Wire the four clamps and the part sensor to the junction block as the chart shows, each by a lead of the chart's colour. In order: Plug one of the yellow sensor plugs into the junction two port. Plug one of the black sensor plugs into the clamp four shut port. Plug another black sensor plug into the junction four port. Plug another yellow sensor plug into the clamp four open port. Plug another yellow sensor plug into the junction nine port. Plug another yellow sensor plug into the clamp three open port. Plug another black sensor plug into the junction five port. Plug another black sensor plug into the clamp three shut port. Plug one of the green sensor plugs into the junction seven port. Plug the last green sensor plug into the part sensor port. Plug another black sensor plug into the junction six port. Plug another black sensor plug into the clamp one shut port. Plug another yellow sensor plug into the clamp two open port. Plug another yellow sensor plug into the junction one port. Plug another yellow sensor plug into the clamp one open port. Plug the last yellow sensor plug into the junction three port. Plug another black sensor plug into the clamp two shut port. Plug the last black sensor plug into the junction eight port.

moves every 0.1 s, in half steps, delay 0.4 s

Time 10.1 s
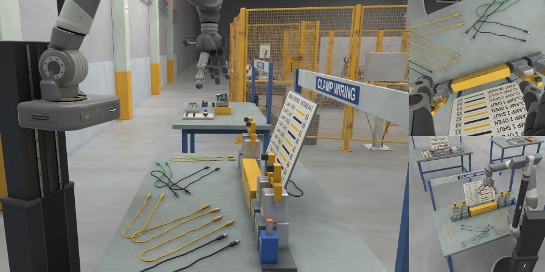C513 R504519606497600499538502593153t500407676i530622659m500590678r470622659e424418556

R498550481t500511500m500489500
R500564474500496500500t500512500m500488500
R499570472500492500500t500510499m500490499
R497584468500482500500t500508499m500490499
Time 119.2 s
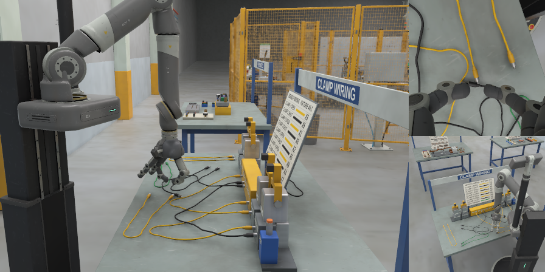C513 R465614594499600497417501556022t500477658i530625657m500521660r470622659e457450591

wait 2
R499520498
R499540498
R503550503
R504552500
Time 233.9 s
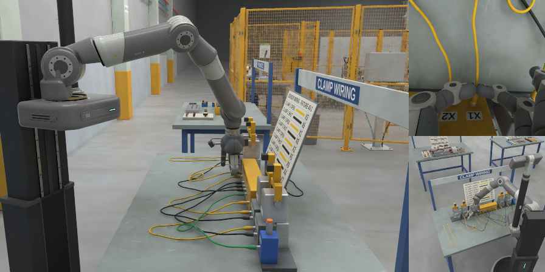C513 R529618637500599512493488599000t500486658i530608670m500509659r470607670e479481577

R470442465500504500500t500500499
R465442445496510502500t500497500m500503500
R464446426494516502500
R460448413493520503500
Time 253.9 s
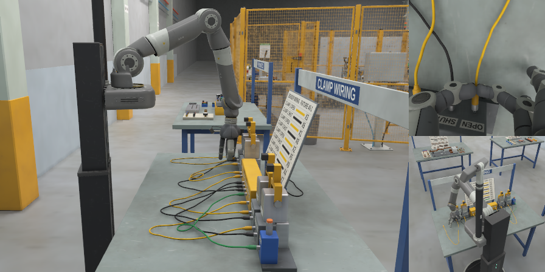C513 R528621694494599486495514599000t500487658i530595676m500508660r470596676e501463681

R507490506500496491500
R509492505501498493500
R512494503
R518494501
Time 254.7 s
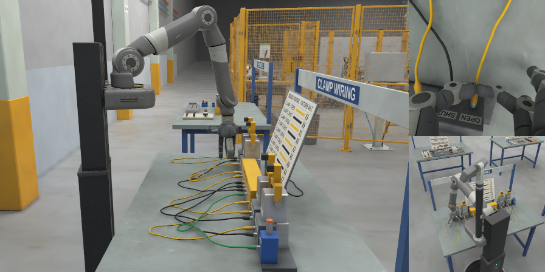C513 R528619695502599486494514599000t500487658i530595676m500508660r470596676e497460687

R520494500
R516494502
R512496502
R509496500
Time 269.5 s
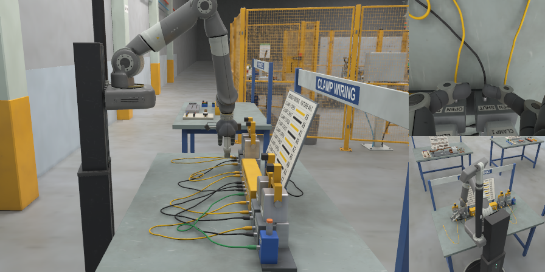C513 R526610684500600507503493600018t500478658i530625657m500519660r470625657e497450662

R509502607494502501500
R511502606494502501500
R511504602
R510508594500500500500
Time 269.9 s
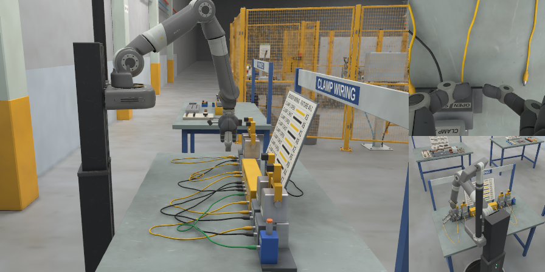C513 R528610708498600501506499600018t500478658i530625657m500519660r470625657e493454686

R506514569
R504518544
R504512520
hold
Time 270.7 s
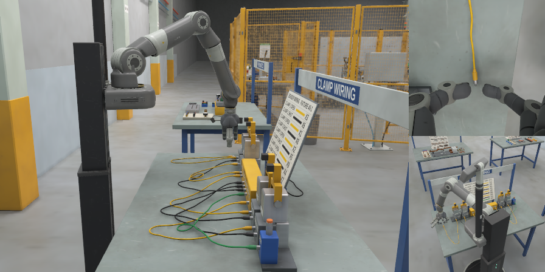C513 R532614737497600498508502600018t500478658i530625657m500519660r470625657e489464705

R487558495500484500500
R492552497500486500500
R495544498
R497534499
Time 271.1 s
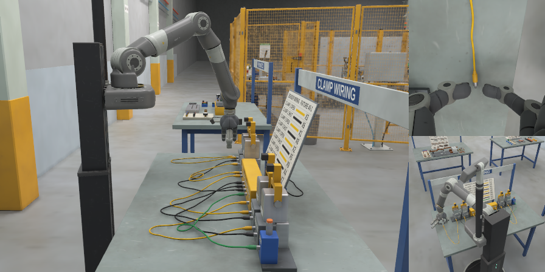C513 R530619736497600498502502600018t500478658i530625657m500519660r470625657e490467706

R498518501
hold
hold
R499500498t500505500m500496500
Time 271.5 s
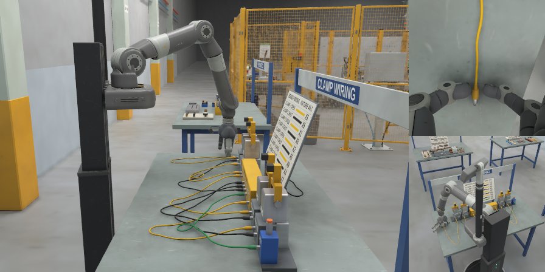C513 R529629736497600498496502600018t500478658i530625657m500519660r470625657e493475707

Rt500506500m500495500
Rm500495500
Rt500504500m500495500
Rt500503500m500495500
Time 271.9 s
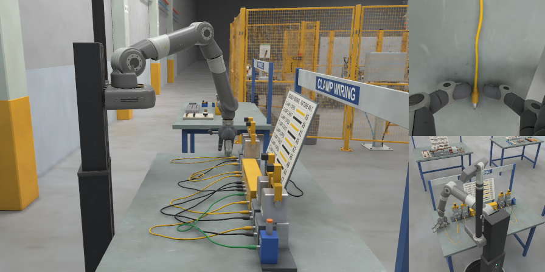C513 R529630736497600498496502600016t500479658i530625657m500518660r470625657e493475708

Rt500503500m500495500
Rt500504500m500495500
Rt500500499m500499499
Rt500502498i500498502m500495497r500497503
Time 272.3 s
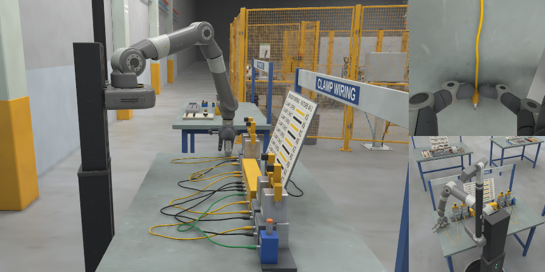C513 R529630736497600498496502600004t500485658i530625657m500512660r470625657e493475707

R500500500t500504497i500494505m500492496r500493506
Rt500505498i500491508m500492496r500493506
Rt500503499i500492506m500495498r500492506
Ri500493505r500492506
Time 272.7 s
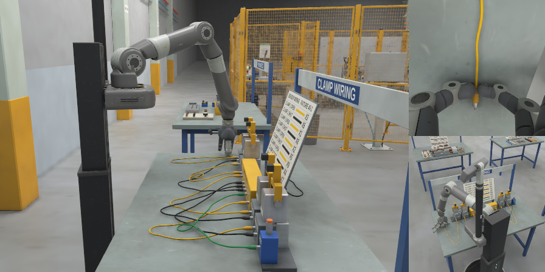C513 R529630736497600498496502600002t500485658i530624657m500510660r470624657e493475707

Ri500495503r500492506
Ri500495503r500493505
R499496498i500495503r500496502
R499478498
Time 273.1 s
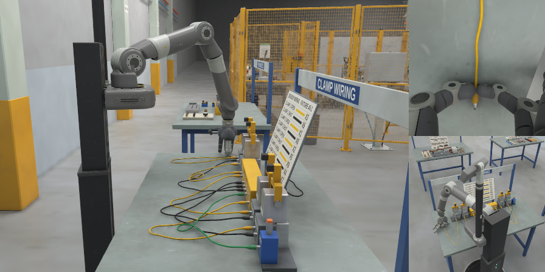C513 R529630736497600498496502600000t500486658i530614666m500509660r470615665e493475708

R498458494r500499500
R486434482i500496503r500497502
R473422464i500497502m500497498
R460426448r500499501
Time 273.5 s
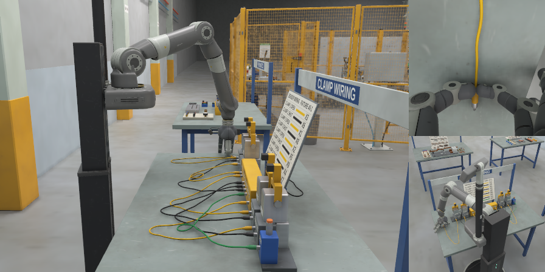C513 R528628736497600498496502600000t500486658i530608669m500509660r470608669e493473707

R449436433499500503500i500499501m500496498r500499501
R445444424t500503498i500497502r500496502
R446450421500500504500t500504498i500495502m500494497r500495503
R448458416498500505500i500496502r500494503
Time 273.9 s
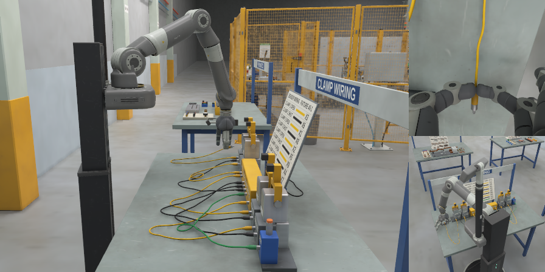C513 R523612728498600498496501600000t500486658i530605671m500508660r470606671e488457701

R454464409498500505500t500505498i500496502m500493496r500494503
R463472405498500505500i500495502
R471478399498500505500r500496502
R482486394498500505500i500496502
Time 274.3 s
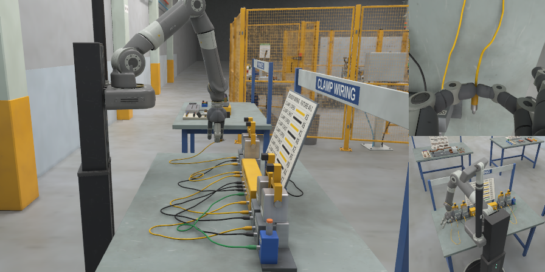C513 R511601711496600498496502600000t500487658i530601673m500508660r470601673e482443689

R487492390498500505500e507486431
R492498390500500504500e509492431
R495500393500500504500
R501506393498500505500
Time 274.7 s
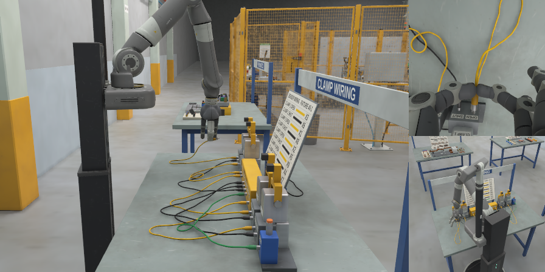C513 R504596689493600498495502600000t500487658i530596676m500508660r470596676e481435674

R506510393498500505500
R510516393
R513520394499500503500
R519526398499500503500
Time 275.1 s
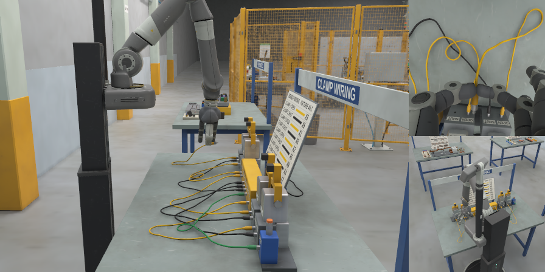C513 R503596665490599498495502600000t500487658i530595677m500508660r470595676e483435658

R525532402497500503500
R534540407
R542548412498500501500
R550552424
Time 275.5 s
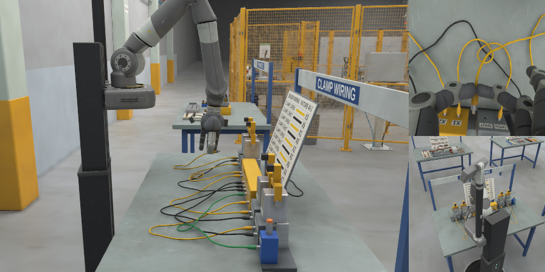C513 R505601641487599498495502600000t500487658i530595677m500508660r470595676e487439640

R555552441
R550542465
R539530485
R520514496
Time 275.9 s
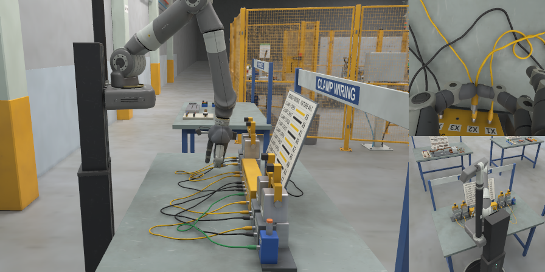C513 R514611622485599497495502600000t500487658i530595677m500508660r470595676e493451627

hold
R500498500500500500500
R500500500500500500500
hold
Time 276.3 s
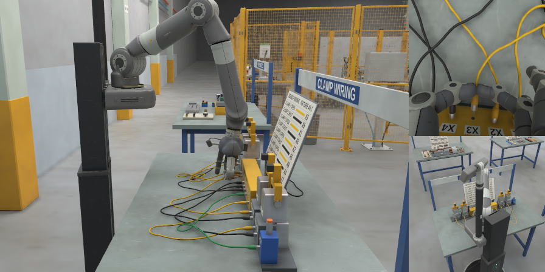C513 R523618617485599497495502600000t500487658i530595677m500508660r470595676e497460623

Rt500506497i500502499m500490495r500501499
R503502501t500510494i500504498m500484490r500503498
R507504501t500512492i500502499m500480487r500502499
R509506500t500513492r500499500
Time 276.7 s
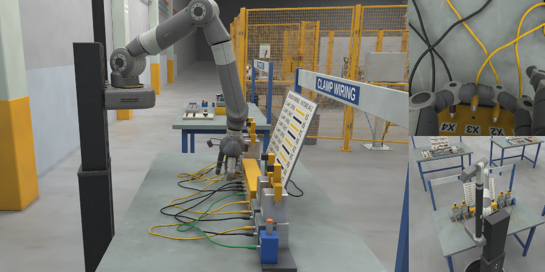C513 R523618617485599497495503600000t500487658i530595677m500508660r470595676e497460623

R509506500i500498501
R509506500r500498501
R511504500m500480486
R511504500
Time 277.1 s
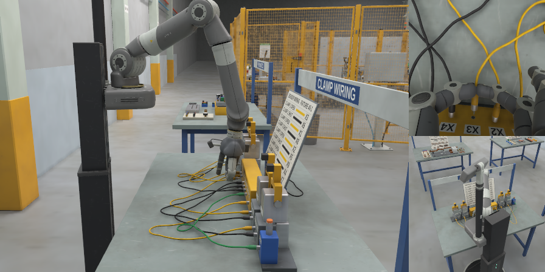C513 R524619617485599497495503600000t500487658i530597675m500508660r470597675e498461623

R509502500e506504508
R509502500
R509502500
R509502500
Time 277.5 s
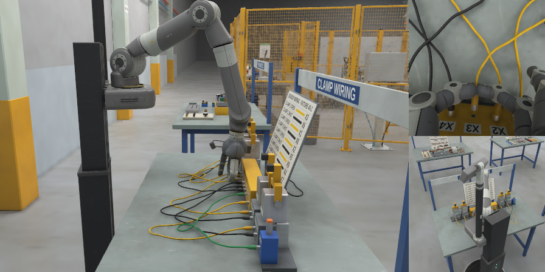C513 R526620617485599497495503600000t500488658i530596676m500508660r470597675e499462623

R511502500
hold
R508498499500500491500
R507494501501498482500
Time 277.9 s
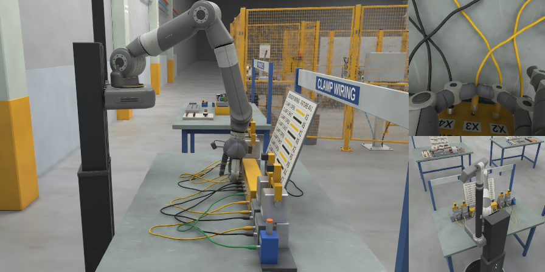C513 R527620617485599497495503600000t500488658i530595676m500508660r470596675e499463624

R505490502502498480500
R507486501502498480500
R509488500500498485500
R513492501
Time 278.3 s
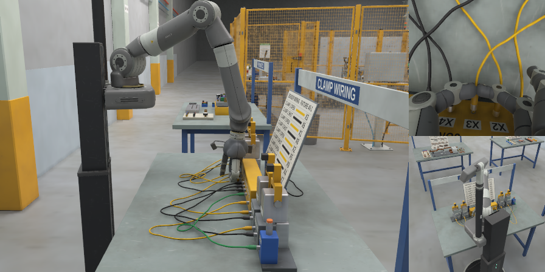C513 R527620617492600497494503600000t500488658i530595676m500508660r470596676e498461623

R518496501
R522496501
R524494500
R520494500
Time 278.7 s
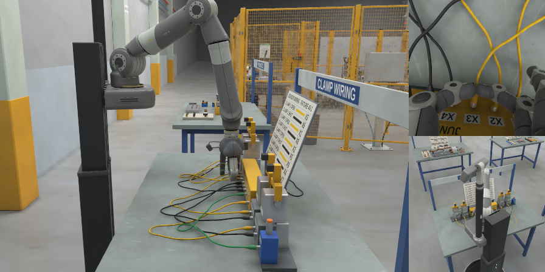C513 R527618617501600497494503600000t500487659i530595676m500508661r470595676e496458622

hold
R520494500
R518494501
R513494501
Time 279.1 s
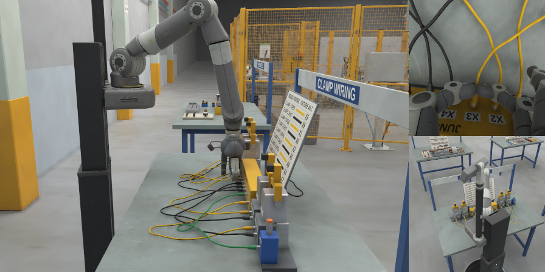C513 R528618617500600497494503600000t500487659i530595676m500508661r470595676e496459622

R510494502
R505496502
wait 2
R500500500500500500500
hold
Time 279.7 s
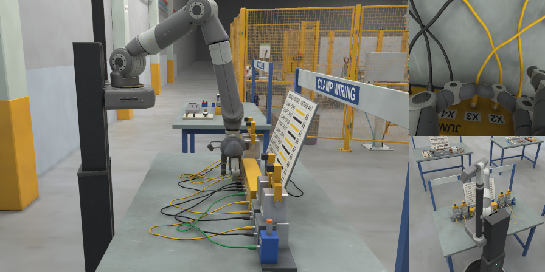C513 R528618617501600497494503600000t500487659i530595676m500508661r470595676e496458622

hold
hold
Rm500479486
Rt500509494i500508496m500487491r500508496
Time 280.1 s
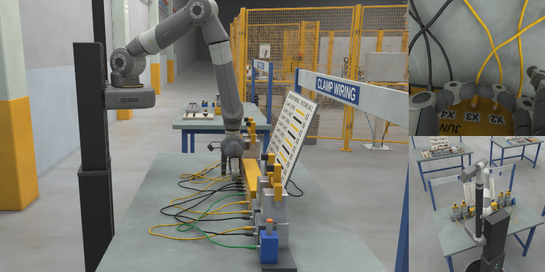C513 R528619617501600497494503600000t500487659i530595676m500508661r470595676e496459622

Rt500500498i500518490m500499497r500520489
Rt500495499i500521487m500507499r500519488
Rt500494500i500516489m500509500r500516489
Rt500494500i500513489r500513490
Rt500497500m500503501
Rt500499500
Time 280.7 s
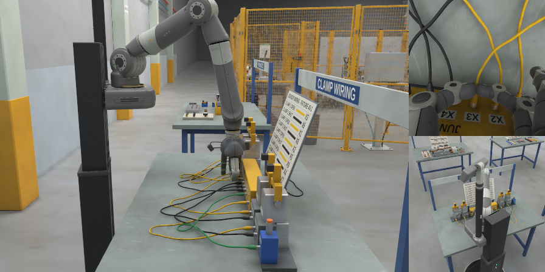C513 R528619617501600497494503600000t500487658i530608670m500509660r470609669e496459622

hold
R502498499
R504496500501500497500
hold
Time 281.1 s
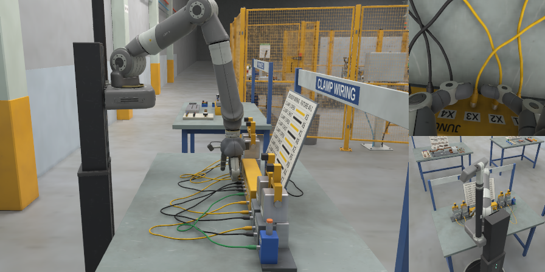C513 R528619617501600497494503600012t500481658i530623658m500517660r470624658e496458622

R498494501
R490474507500498500500
R481456521
R476458556
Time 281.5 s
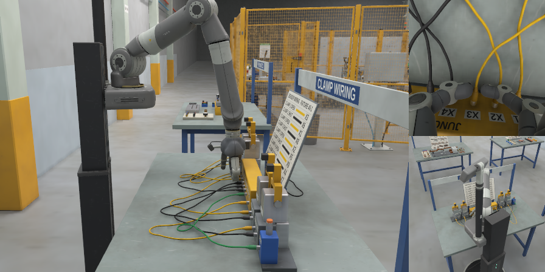C513 R529618617502600498494502600012t500481658i530624657m500516660r470624657e496458621

R480470589t500496500m500505500
R485480607499504503500
R489486611499510503500t500496500
R491488609500514500500
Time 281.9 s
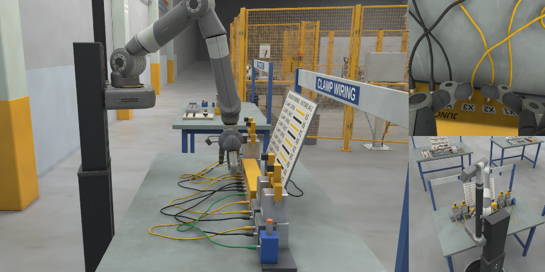C513 R525611623503600498493502600012t500481658i530624657m500516660r470624657e492451626

R489486611500518500500
R489486611501522502500
R490486613501524502500
R490488613501526502500
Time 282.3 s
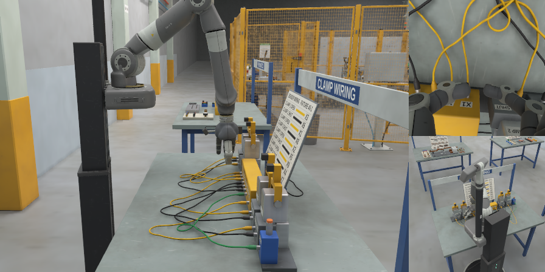C513 R523607647502600497500503600021t500477658i530624657m500521660r470624657e493446647

R492488612500528500500
R496490611500530500500
R498490610501532502500e468504592
R499492609501532502500
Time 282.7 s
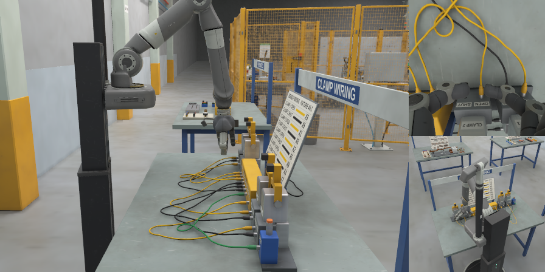C513 R522604672501600497519503598022t500477658i530624657m500521660r470624657e490443668

R503492612501532502500
R509492612501534502500
R519492609502534499500
R533494606502534499500
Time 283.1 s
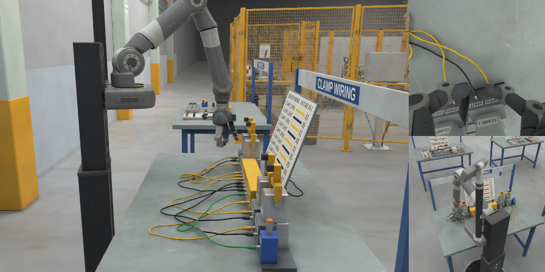C513 R522602697499600497542503591022t500477658i530624657m500521660r470624657e483444689

R547498597501534502500
R568506582500534500500
R587514560502534499500
R599522533502534499500
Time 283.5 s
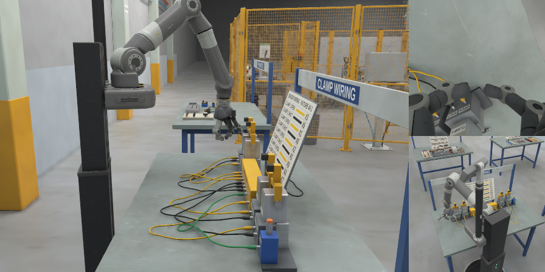C513 R526600721498600498565503576022t500477658i530624657m500521660r470624657e477449706

R607528506502534499500
R608534483504532498500
R606536469504530498500
R601536456504530498500
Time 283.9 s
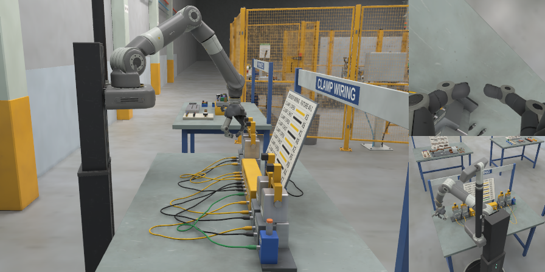C513 R545603734497600498583504556022t500477658i530624657m500521660r470624657e481463714

R599536446504528498500
R593534433503526497500
R585532424501524497500
R574524415502522499500e539560448
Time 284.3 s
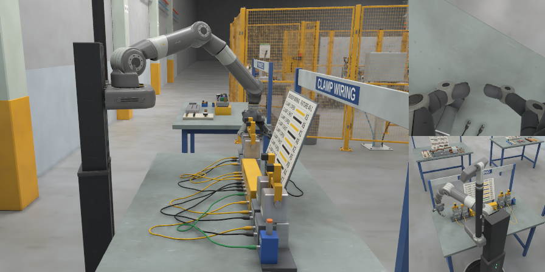C513 R568611728496600500594504534022t500477658i530624657m500521660r470624657e493481710

R565518409501520497500
R547512408501516497500
R528508405501510497500
R516504401
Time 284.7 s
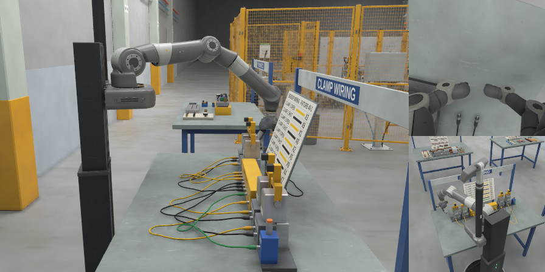C513 R586617712496600501599504515022t500477658i530624657m500521660r470624657e504497700

R507502405
R500502424
R496504450
R499502477
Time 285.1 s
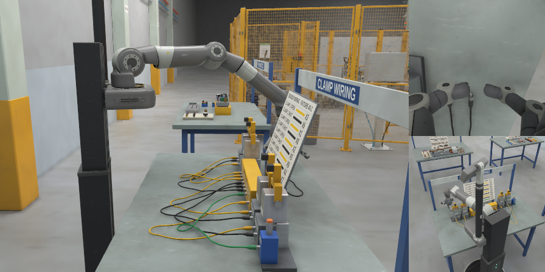C513 R593619691497600502600503507022t500477658i530624657m500521660r470624657e509500688

hold
R500500500500502500500
hold
R497504499
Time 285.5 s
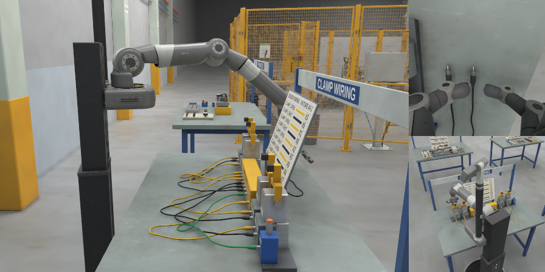C513 R593620679498600502600502507022t500477658i530624657m500521660r470624657e511497683

R495522498500498500500
R492538497500496500500
R494538496
R497528497
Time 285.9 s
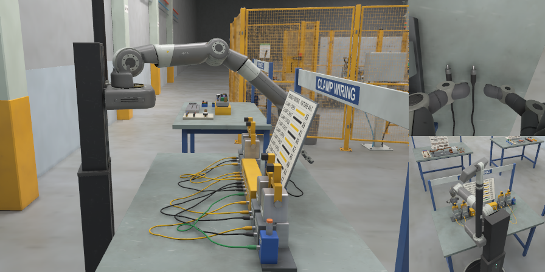C513 R593620679498600502600502507022t500477658i530624657m500521660r470624657e511497683

R500514500
hold
hold
Rt500507500m500495500
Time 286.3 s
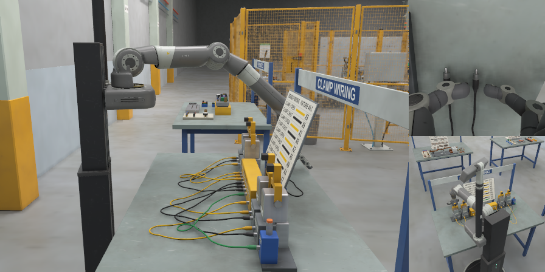C513 R591628679497600502600502508022t500477658i530624657m500521660r470624657e511502682

hold
Rm500495500
Rt500504500m500494500
Rt500503500m500494500
Rt500503500m500494500
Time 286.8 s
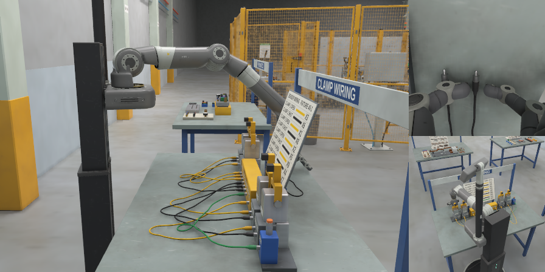C513 R592628679498600502600502508017t500479658i530624657m500519660r470624657e511502682

Rt500504499m500494499
Rt500500499m500498499
Rt500502498i500499501m500495497r500499501
Rt500504497i500496503m500493495r500495505
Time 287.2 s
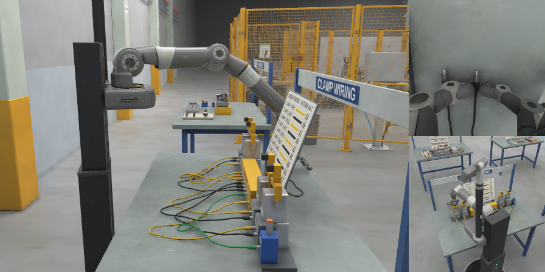C513 R592628679498600502600502508005t500484658i530624657m500512661r470624657e511502682

Rt500505497i500493506m500492495r500491507
Rt500506497i500492506m500491495r500492507
Ri500492506r500492506
Ri500492505r500492506
